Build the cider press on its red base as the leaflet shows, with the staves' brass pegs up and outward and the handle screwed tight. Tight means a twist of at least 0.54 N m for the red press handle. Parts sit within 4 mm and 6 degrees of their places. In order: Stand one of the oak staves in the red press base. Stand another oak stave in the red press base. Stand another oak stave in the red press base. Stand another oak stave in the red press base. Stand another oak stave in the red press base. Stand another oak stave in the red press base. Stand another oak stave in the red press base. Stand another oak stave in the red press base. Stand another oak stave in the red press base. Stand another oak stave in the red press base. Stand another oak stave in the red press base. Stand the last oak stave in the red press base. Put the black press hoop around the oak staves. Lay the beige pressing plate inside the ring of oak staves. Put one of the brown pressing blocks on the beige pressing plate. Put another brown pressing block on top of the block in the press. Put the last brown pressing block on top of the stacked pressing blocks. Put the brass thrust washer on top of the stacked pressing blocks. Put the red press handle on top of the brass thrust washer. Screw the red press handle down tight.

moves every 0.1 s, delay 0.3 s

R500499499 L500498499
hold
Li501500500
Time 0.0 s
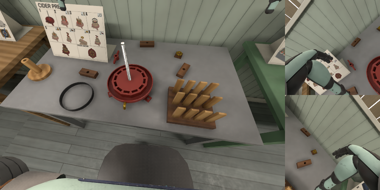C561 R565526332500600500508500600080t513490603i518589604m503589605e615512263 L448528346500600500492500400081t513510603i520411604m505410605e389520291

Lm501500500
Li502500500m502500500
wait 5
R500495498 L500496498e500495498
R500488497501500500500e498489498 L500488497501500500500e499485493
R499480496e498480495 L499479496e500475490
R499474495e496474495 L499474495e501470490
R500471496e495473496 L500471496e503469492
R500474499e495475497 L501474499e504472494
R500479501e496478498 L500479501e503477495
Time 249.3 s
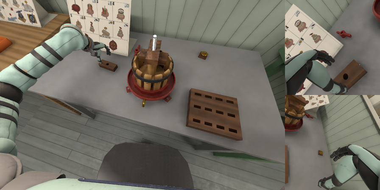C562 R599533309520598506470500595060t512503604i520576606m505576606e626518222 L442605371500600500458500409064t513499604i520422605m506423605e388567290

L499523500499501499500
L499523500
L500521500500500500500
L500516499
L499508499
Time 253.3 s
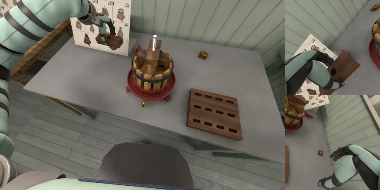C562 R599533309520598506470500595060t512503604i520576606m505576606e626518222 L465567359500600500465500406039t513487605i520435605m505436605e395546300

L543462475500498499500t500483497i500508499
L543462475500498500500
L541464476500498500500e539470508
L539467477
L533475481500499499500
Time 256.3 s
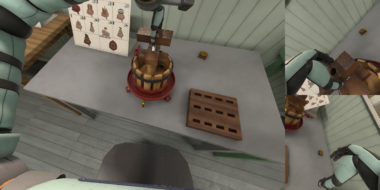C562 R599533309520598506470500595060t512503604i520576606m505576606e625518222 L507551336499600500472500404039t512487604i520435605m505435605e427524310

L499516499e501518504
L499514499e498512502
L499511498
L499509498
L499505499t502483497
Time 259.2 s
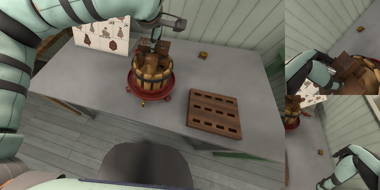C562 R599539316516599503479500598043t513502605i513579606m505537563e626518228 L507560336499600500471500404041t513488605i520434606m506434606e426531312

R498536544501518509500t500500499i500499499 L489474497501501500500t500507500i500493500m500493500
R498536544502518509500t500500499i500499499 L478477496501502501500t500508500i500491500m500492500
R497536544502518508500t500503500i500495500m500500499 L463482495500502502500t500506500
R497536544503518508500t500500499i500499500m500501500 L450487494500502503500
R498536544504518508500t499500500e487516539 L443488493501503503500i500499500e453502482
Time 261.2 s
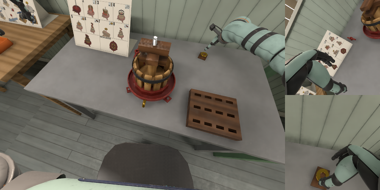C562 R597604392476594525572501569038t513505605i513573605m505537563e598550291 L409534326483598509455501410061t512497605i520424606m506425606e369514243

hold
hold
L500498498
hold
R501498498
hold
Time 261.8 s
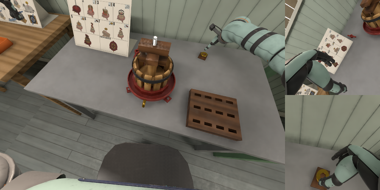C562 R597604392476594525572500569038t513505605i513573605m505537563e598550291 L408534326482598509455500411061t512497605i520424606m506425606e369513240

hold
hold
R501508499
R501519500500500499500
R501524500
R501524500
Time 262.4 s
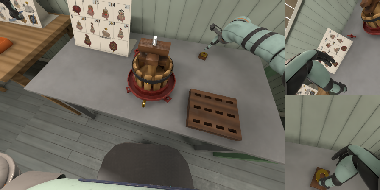C562 R598605392476594525572500569038t513505605i513573605m505537563e597551291 L408534326482598509455500411061t512497605i520424606m506425606e369513241

R500521499
R501517498
R501509498
hold
hold
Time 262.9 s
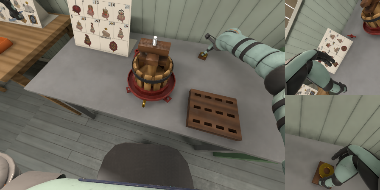C562 R598618392477594524572500569038t513505605i513573605m505537563e593559292 L408534326482598509455500411061t512497605i520424606m506425606e369513240

hold
R499497497t500504500i500496500
R498496497501500500500m500500499
Rt500501500i500498500m500499500
Rt500504500i500495500
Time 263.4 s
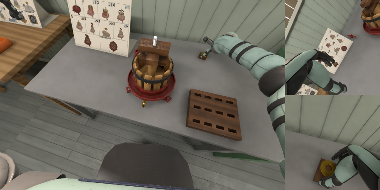C562 R598619392477594525573500569037t513505605i513573605m505537563e593559292 L408534326482598509455500411061t512497605i520424606m506425606e369513241

Ri500495500
Ri500495500
Rt500504500i500495500
Rt500504500i500495500
Rt500504500i500495500
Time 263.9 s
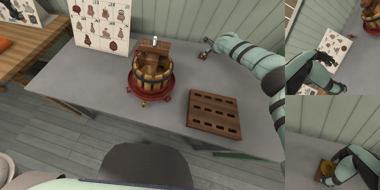C562 R598619392477594525572499569027t513511605i513565605m505536563e593559292 L408534326482598509455500411061t512497605i520424606m506425606e369513241

Rt500504500i500495500
Ri500497499
Rt500507499i501493499m500500498
Rm500500497
Rt500508499i501493499
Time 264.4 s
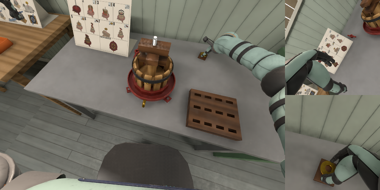C562 R598619392477594525572499569023t513513605i513562606m505536562e593559292 L408534326482598509455500411061t512497605i520424606m506425606e369513241

Ri500492499m500500497
Rm500500497
hold
Rm500500497
hold
hold
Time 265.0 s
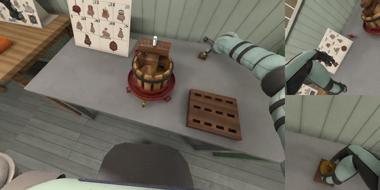C562 R598619392477594525572499569022t513514605i512561605m505536558e593559292 L408534326482598509455500411061t512497605i520424606m506425606e369513241

R500498498500500501500m500501499
R500497498
R500491498
R500483498
R499473497500499500500e508484499
R496463496500496500500
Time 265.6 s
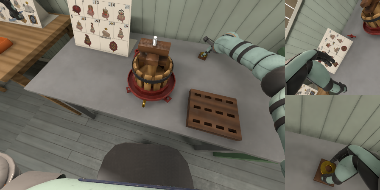C562 R598619392476594525572500569023t513514605i512561606m505537555e594558292 L408534326482598509455500411061t512497605i520424606m506425606e369513241

R489453491500495501500
R480447485499494501500
R470451479499493500500
R462458475500492500500
R456464472500492501500
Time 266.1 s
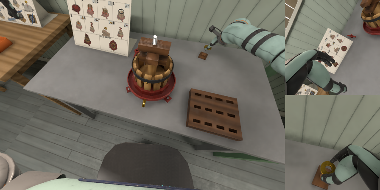C562 R593597388474594524568500573023t513514605i512561606m505537555e602545287 L407533325482598509455500411061t512497605i520424606m506425606e369513240

R454468470499493501500e506479492
R453470470499493500500e501479496
R452470470499493500500
R452470470499492501500
R452471469499492501500
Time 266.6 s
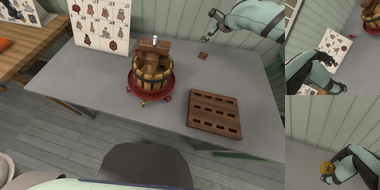C562 R572580375472594521559499581023t513514605i512561606m505537555e608533281 L408533326482598509455500411061t512497605i520424606m506425606e369513241

R453471469499493500500
R452471469499493500500
R452471469499493501500t500507499i501494499m500500499
R452470469499492501500t500505499i501495499
R513506507500502500500t500502501i500498501m500500508
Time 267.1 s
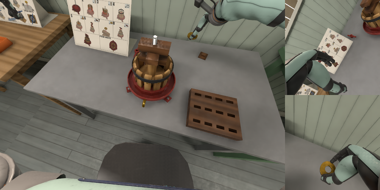C562 R543563358469594517547499589014t513520604i513555605m505537555e604524282 L408533326482598509455500411061t512497605i520424606m506425606e369513241

Rt500501501
Rt499502501i499499501m500500507
Rt500504500i500496500
Rt500505500i501495500
Rt500505500i501495500
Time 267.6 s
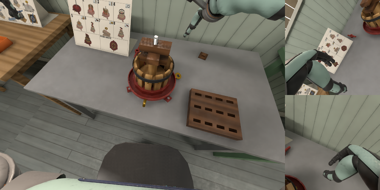C562 R541562357469594516546500589008t513523604i513552605m505537561e604523283 L408533326482598509455500411061t512497605i520424606m506425606e369513241

Rt500505500i501495500
Rt499505500i500495500
Rt500505500i500495500
Ri500497500
Rt500496502i499508502
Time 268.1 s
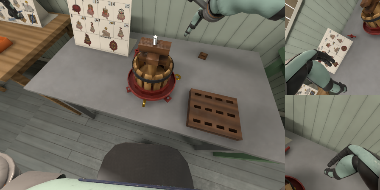C562 R541562357469594516546500589000t513530605i514546606m505537562e604523283 L408533326482598509455500411061t512497605i520424606m506425606e370513241

Rt499481503i498522503
Rt501471501i499538500
Rt501466498i500537497
hold
Rt500482496i501512497
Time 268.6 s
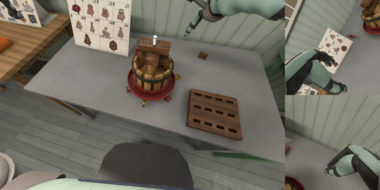C562 R541562357469594516546500589020t512518608i512564608m505537562e604523283 L408533326482598509455500411061t512497605i520424606m506425606e369513241

hold
Ri500502499
R502501497500498499500
R504509495499494497500
R506519492498488495500
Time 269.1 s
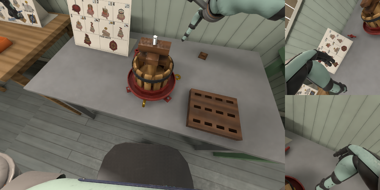C562 R541562357469594516546500589059t513491604i513589604m505537562e604523283 L408533326482598509455500411061t512497605i520424606m506425606e369513241

R507531490498482493500i500503499
R509539489498477491500t500508501i500496500
R509544488498475490500t500512497i500490494
R508546489499474489500t500515492i500488491
R505548492500474489500t500513487i500491488
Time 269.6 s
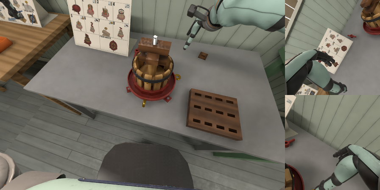C562 R544573353475597507525499597059t513490603i513586605m505537562e609530280 L408533326482598509455500411061t512497605i520424606m506425606e369513241

R503547494501475489500t500507493i500497495e500521502
R502541496502478491500t499503499i500497499m500500499
R501534497502483493500t500500498i500498496m500500501
R500528498t500500499i500500499m500500501
R500523499500498499500t500502499i500499500m500500499
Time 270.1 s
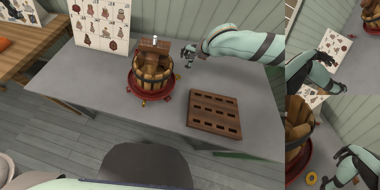C562 R547601349496600500473499596033t513508594i513571596m505537562e611542279 L408533326482598509455500411061t512497605i520424606m506425606e369513241

R500520499t500500499i500500498m500500499
R501516499t500501499i500499499
R500508498t500499499i500502499m500500501
Rt500500499i499500500
Rt500503499i500497499m500500499
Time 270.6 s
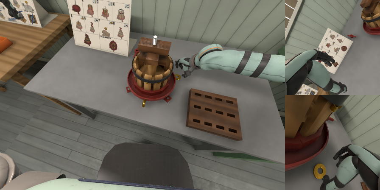C562 R547615349500600500466500594031t513509593i513569593m505537562e610550280 L408534326482598509455500411061t512497605i520424606m506425606e369513241

Rt500500499i500500499m499500500
Rt500502500i501498500m500500499
Rt499499500i500501499m500500501
R501499500
Rt500499499
hold
R500498499
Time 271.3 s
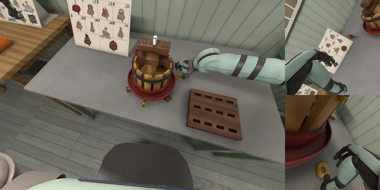C562 R547616349500600500466500594030t513510592i513569592m505537562e610550280 L408534326482598509455500411061t512497605i520424606m506425606e369513241

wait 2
R500504500
R500512500
R501516500
R500516499
R500510499
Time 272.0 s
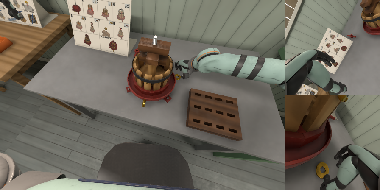C562 R547617349500600500466500594031t513510591i513569592m505537563e609552281 L408533326482598509455500411061t512497605i520424606m506425606e369513241

hold
R500499499
hold
hold
R501500499
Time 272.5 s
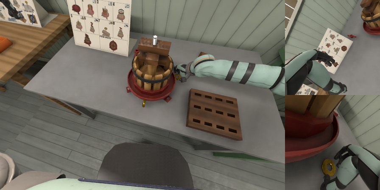C562 R547623349500600500466500594031t513510591i513569592m505537563e609555281 L408533326482598509455500411061t512497605i520424606m506425606e369513241

R501502498501501500500
R501503498
R501503499
R500504499
R500504499
R501498499t500499500
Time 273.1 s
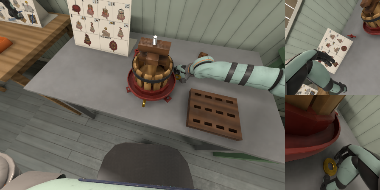C562 R548625349500600501467499594031t513510591i513569592m505537563e609557281 L408534326482598509455500411061t512497605i520424606m506425606e369513241

hold
R500499500
hold
hold
hold
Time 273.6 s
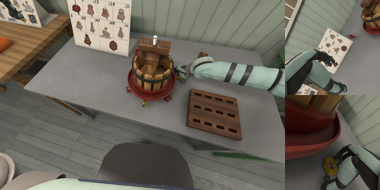C562 R548625349500600500467500594031t513509591i513570591m505537563e609557280 L408534326482598509455500411061t512497605i520424606m506425606e369513241

Rt500504500i500496500
Rt501505500i501495500
Ri501495500
Rt501505500i501495500
Ri500495500
Rt500499500i500499500
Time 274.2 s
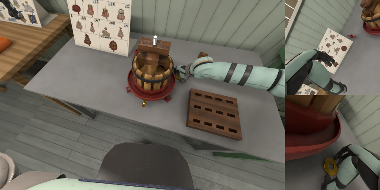C562 R548625349500600501467500594025t513513591i513565592m505537563e609557281 L408534326482598509455500411061t512497605i520424606m506425606e369513241

R500500499t500501499i500498499m500500499
Rt500502499i501497499m500500497
Rt500504499i501496499
Rm500500497
Ri500496499m500500497
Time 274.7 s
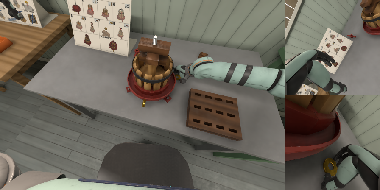C562 R547626349500600501467499594024t513513591i513563591m505537562e608557281 L408534326482598509455500411061t512497605i520424606m506425606e369513241

hold
Rm500500497
hold
R501500499
Rm500501498
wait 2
R500496499
R500492499
R501489499
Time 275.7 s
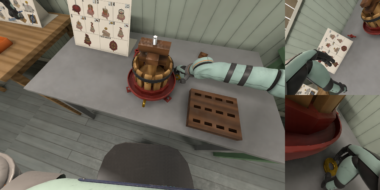C562 R548626349500600501467499594023t513515590i514563591m505538554e609557281 L408534326482598509455500411061t512497605i520424606m506425606e369513241

R501489499t500504499i500496499
R501488499t500503500i500497500
R501488499t500502500i500498500m500499501
R500489499m500499502
R500491499t500502500i500498500
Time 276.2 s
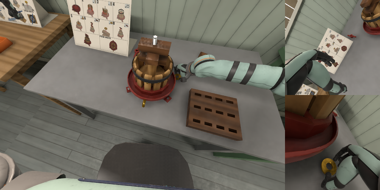C562 R548622349500600501467499594022t513515590i514562591m505538554e609554280 L408533326482598509455500411061t512497605i520424606m506425606e369513241

R500494499i500498500
R500500499t501504500i501496500m500500507
Rt501504500i500496500m500500506
Rt501504500i501496501
Ri500496501
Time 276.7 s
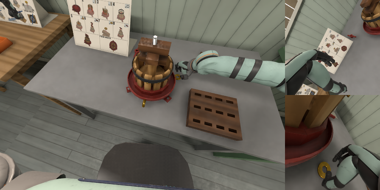C562 R548618349500600501467499594016t513518590i514558591m505537556e610553280 L408534326482598509455500411061t512497605i520424606m506425606e369513241

Rt500503500i500495500
Rt500503500i500495500
Rt500503500i501495500
Rt500503500i500495500
Rt500503500i501494500
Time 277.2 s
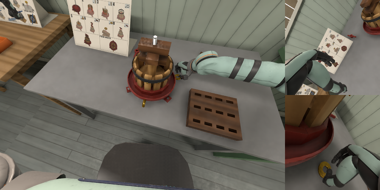C562 R547619349500600501467499594008t514524591i515552592m505537562e610553280 L408534326482598509455500411061t512497605i520424606m506425606e369513241

Rt500503500i501495500
Rt500503500i501495499
Rt500504500
Ri500498500
Rt500499503i498505506
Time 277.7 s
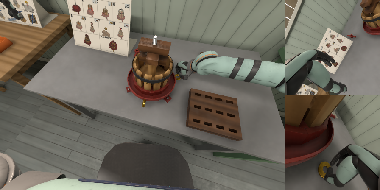C562 R547619349500600501467499594000t514528591i516545592m505537562e610553280 L408534326482598509455500411061t512497605i520424606m506425606e369513241

Rt500488511i497521513
Rt500472514i496537513
Rt498465509i497536506
Rt499471503i500526499
Rt499484499
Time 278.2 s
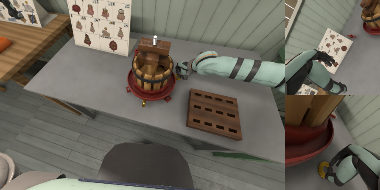C562 R547619349500600501467499594009t515524598i514555602m505537562e610553280 L408534326482598509455500411061t512497605i520424606m506425606e369513241

Rt500493498
hold
Rt500504501i500496501
R500500500t499510501i500490501
R500502500499499500500t500515501i500488500
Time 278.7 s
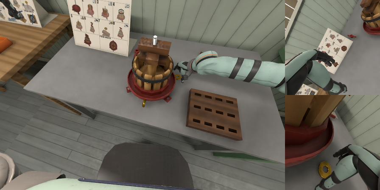C562 R547619349500600501467499594058t513491604i513587605m505537562e610553280 L408534326482598509455500411061t512497605i520424606m506425606e369513241

R500503499t500513500
R500503499t500507500i500496500
R501503499t500506500i500495500
R501503499t500502500i500496500
R500503499t500503500i500498500
